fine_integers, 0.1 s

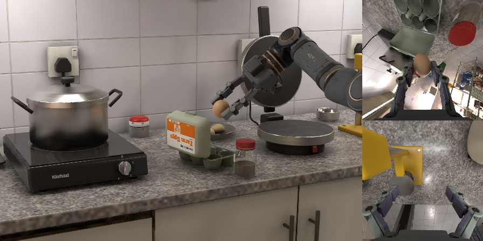R 641 -216 175, 0 0 -100, 0 -100 0, 106. L 497 482 173, 29 69 -67, -88 -9 -47, 40. Camera -771 1203 467, 88 -42 -22, -43 -90 0
64076,-21566,17469,31401,1,-29,10594,49707,48203,17260,-18574,13796,2485,3957

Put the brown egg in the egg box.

64065,-21571,17462,31415,1,-17,10597,50950,46808,16500,-16756,15510,3749,3479
